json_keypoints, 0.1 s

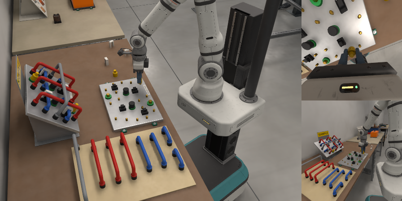R 297 -237 66, 0 0 -100, -66 -75 0, 24. Base. Camera 1025 783 978, -47 -60 -64, -79 62 0
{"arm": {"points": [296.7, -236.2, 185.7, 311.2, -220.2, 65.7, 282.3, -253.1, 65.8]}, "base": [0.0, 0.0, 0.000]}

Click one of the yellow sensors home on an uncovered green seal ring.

{"arm": {"points": [312.2, -181.1, 194.6, 317.5, -171.6, 74.7, 306.7, -188.7, 74.5]}, "base": [-0.1, 0.0, 0.000]}
